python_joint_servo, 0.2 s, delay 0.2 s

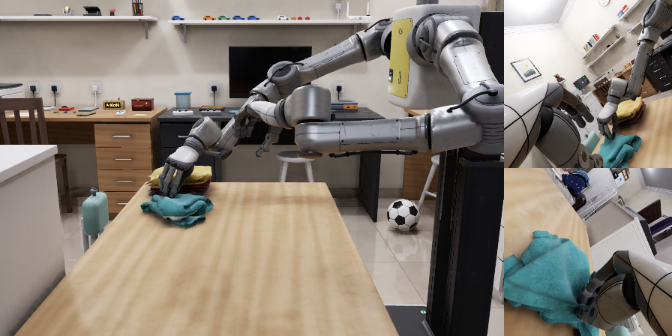R joints 72 12 -109 43 29 12 43, 793 105 806, 39 17 -90, 22 94 28, 1, tips 17 40 134, 25 56 135, 6 57 135, -11 56 132. L joints 0 69 -12 104 -48 33 107, 544 329 1003, 37 -44 -82, -54 62 -58, 50, tips 13 -18 134, 25 -84 135, 7 -84 135, -11 -84 131. Torso joints 755. Base. Camera 512 1502 1222, 3 -97 -24, -100 -3 0
right.servo_j([1.248, 0.214, -1.899, 0.747, 0.509, 0.209, 0.742])
right.gripper.move(0.001)
right.move_thumb(0.017, 0.040, 0.134)
right.move_index(0.025, 0.056, 0.135)
right.move_middle(0.006, 0.057, 0.135)
right.move_ring(-0.011, 0.056, 0.132)
left.servo_j([-0.004, 1.200, -0.214, 1.823, -0.832, 0.571, 1.872])
left.gripper.move(0.050)
left.move_thumb(0.013, -0.018, 0.134)
left.move_index(0.025, -0.084, 0.135)
left.move_middle(0.007, -0.084, 0.135)
left.move_ring(-0.011, -0.084, 0.131)
torso.move(0.755)
base.move(0.000, 0.000, 0.000)

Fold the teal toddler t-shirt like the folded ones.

right.servo_j([1.256, 0.226, -1.890, 0.774, 0.502, 0.192, 0.746])
right.gripper.move(0.000)
right.move_thumb(0.018, 0.046, 0.135)
right.move_index(0.025, 0.051, 0.135)
right.move_middle(0.006, 0.051, 0.136)
right.move_ring(-0.011, 0.052, 0.132)
